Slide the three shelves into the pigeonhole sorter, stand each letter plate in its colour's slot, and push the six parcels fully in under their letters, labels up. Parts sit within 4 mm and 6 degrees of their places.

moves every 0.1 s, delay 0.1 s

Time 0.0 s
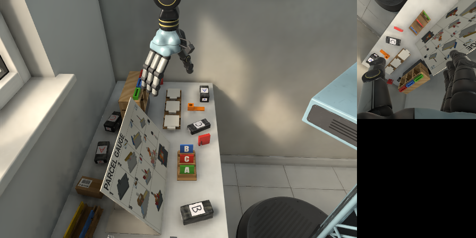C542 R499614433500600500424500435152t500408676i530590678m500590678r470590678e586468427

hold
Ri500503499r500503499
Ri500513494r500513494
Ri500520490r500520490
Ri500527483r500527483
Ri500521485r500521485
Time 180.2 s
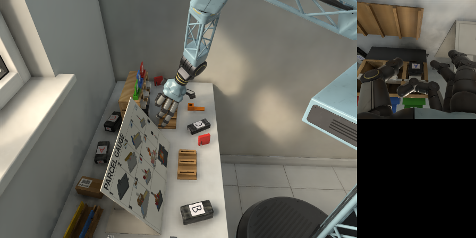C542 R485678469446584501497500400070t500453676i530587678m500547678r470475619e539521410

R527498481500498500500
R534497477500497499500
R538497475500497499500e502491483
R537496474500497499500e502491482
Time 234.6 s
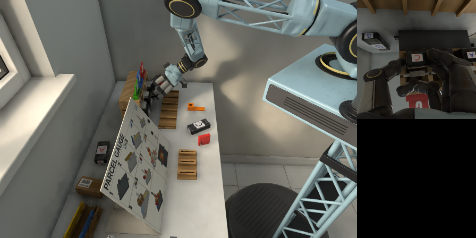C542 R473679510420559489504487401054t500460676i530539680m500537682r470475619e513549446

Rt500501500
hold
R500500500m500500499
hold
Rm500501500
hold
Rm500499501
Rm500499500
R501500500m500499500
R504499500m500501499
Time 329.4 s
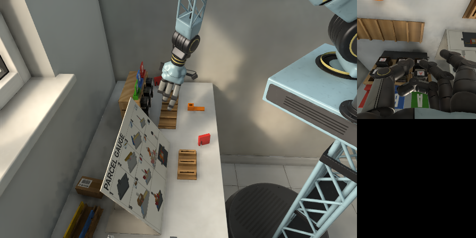C542 R491662473467594501495500400015t500481676i530560679m500519678r470476626e537489437

R509494512500500504500t500485500i500494498m500513500r500543526
R511494513501500505500t500487500i500505499m500512500r500531508
R511495512501500505500t500487500i500509500m500512500r500523504
R511495512500500505500t500488500i500511500m500512500r500519502
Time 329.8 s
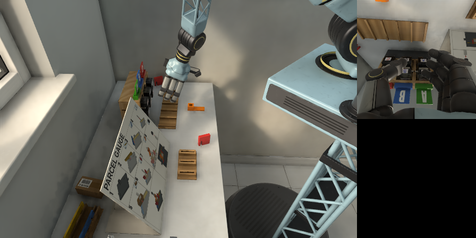C542 R494660478462592502495500400052t500462676i530538678m500537678r470530676e538489437

R511494513500500505500t500488500i500511500m500512500r500514501
R512493514500500505500t500488500i500511500m500511500r500512500
R512493513500500504500t500487500i500511500m500511500r500512500
R512493512500500504500t500487500i500512500m500511500r500512500
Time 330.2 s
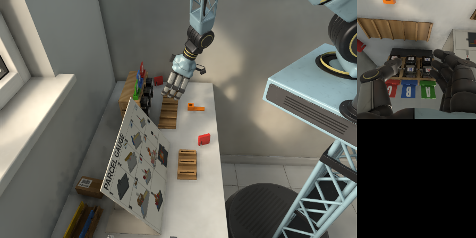C542 R499658483456590502495500400080t500448676i530551678m500551678r470551678e538489439

R511493511500500504500t500487500i500512500m500512500r500512500
R509494509500500504500t500488500i500512500m500512500r500511500
R506495507500500503500t500488500i500511500m500511500r500511500
Rt500486499i500511499m500511499r500511499
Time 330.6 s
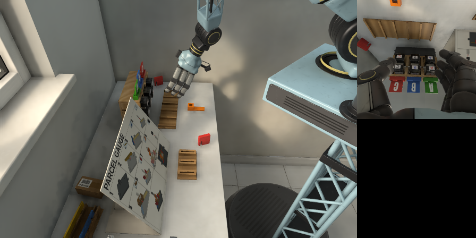C542 R503655487451587502495500400110t500433677i530566678m500566679r470566679e540488442

Rt500488499i500511499m500511499r500511499
Rt500488500i500511500m500511500r500511500
Rt500489500i500510500m500510500r500510500
Rt500489500i500506501m500510500r500510500
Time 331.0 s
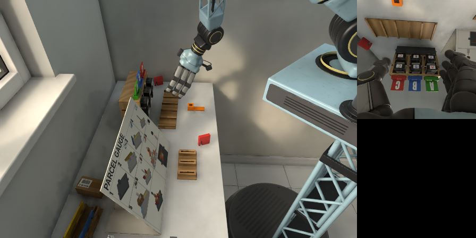C542 R504654488450586502495500400138t500419676i530580678m500580678r470580678e540487443

Ri500507500m500507500r500507500
hold
hold
hold
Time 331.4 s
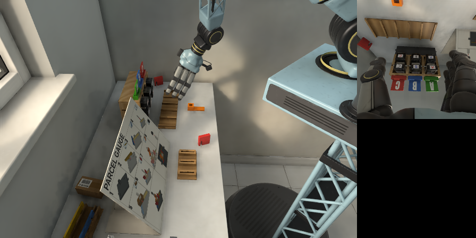C542 R504654488450586502495500400152t500408676i530590678m500591678r470591678e540487443

hold
hold
hold
hold
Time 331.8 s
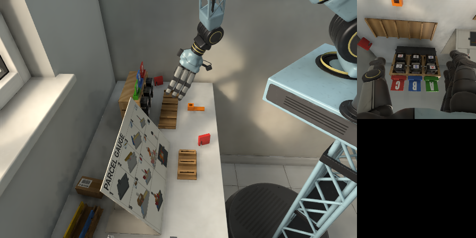C542 R504654488450586502495500400152t500407676i530591678m500591678r470591678e540487443

hold
hold
hold
hold
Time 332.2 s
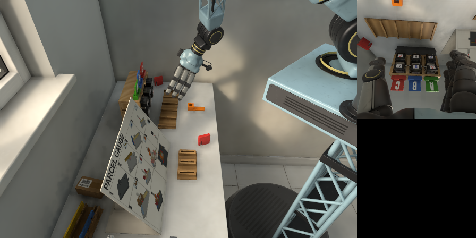C542 R504654488450586502495500400152t500407676i530591678m500591678r470591678e540487443

done
